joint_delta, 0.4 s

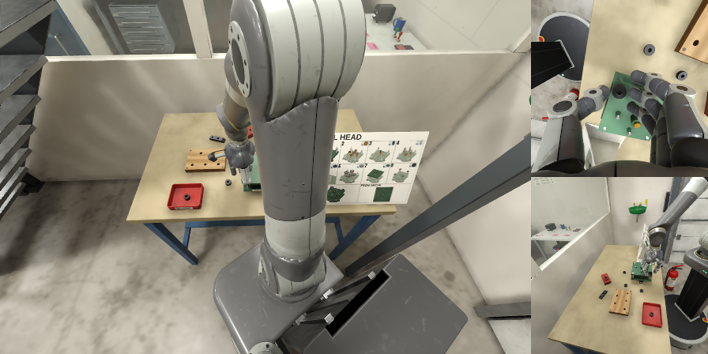R joints 18 8 4 132 -12 45 -8, 425 -92 144, 1 1 -100, 95 -32 0, 30, tips 0 -28 176, 30 26 178, 0 25 178, -30 25 178. Torso joints 817. Base. Head -36 55. Camera -2 114 795, 46 -34 -82, -59 -81 0

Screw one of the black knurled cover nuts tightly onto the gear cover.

R505522494505500471500501t500500500i500500500m500500500r500500500 B500500500
